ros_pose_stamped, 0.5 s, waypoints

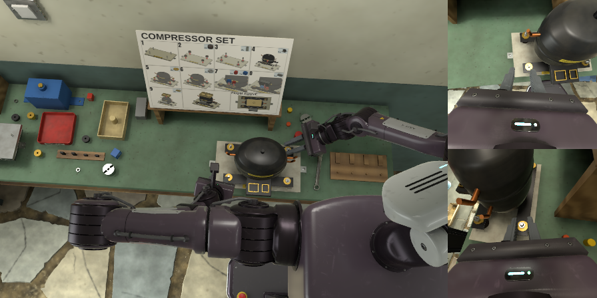R 433 73 60, -15 73 -67, 98 21 1, 21. L 292 305 130, 56 -10 -82, -17 -98 0, 32. Base. Camera -15 275 1339, 32 2 -95, 5 -100 0
right_pose: {position: {x: 0.4333, y: 0.0733, z: 0.0605}, orientation: {x: -0.573, y: -0.710, z: -0.261, w: 0.315}}
right_gripper: {position: 0.0207}
left_pose: {position: {x: 0.2918, y: 0.3054, z: 0.1295}, orientation: {x: 0.951, y: -0.082, z: 0.298, w: 0.028}}
left_gripper: {position: 0.0323}
base: {forward: 0.0000, left: 0.0000, turn_left: 0.000}

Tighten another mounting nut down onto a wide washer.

right_pose: {position: {x: 0.4349, y: 0.0742, z: 0.0595}, orientation: {x: -0.434, y: -0.804, z: -0.194, w: 0.357}}
left_pose: {position: {x: 0.2918, y: 0.3051, z: 0.1296}, orientation: {x: 0.951, y: -0.082, z: 0.298, w: 0.028}}
base: {forward: 0.0004, left: -0.0004, turn_left: 0.000}
